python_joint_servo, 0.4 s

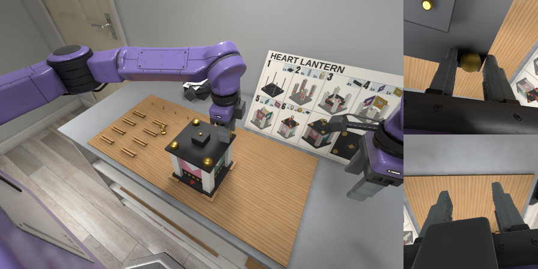R joints 119 66 57 91 70 100 -111, 524 -408 191, 0 0 -100, -98 -18 0, 56. L joints 88 -1 93 68 50 107 132, 525 -97 177, 8 -5 -100, 99 14 7, 36. Torso joints 781. Base. Camera 173 -265 580, 55 41 -73, 55 -83 -5
right.servo_j([2.076, 1.146, 0.991, 1.582, 1.230, 1.754, -1.932])
right.gripper.move(0.056)
left.servo_j([1.544, -0.009, 1.630, 1.190, 0.876, 1.864, 2.312])
left.gripper.move(0.036)
torso.move(0.781)
base.move(0.000, 0.000, 0.000)

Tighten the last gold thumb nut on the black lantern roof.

right.servo_j([2.077, 1.146, 0.991, 1.584, 1.229, 1.754, -1.930])
left.servo_j([1.542, -0.005, 1.632, 1.196, 0.873, 1.866, 2.339])
left.gripper.move(0.005)
